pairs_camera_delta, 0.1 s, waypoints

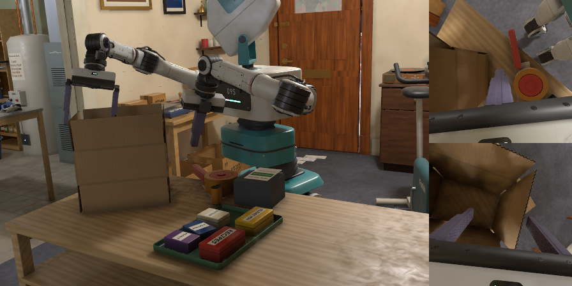R -384 -60 1457, -6 99 -16, -96 -10 -27, 125. L -64 -3 1525, -20 89 41, 95 8 31, 0. Base. Camera 517, -6 -97 -24

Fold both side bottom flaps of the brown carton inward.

R: position x=-1 y=+1 z=+2 rotation rx=+0.1 ry=-0.4 rz=+0.4 | L: position x=-10 y=-26 z=-20 rotation rx=-1.4 ry=-0.7 rz=+5.2 | base forward=+0 left=+0 turn_left=+0.0
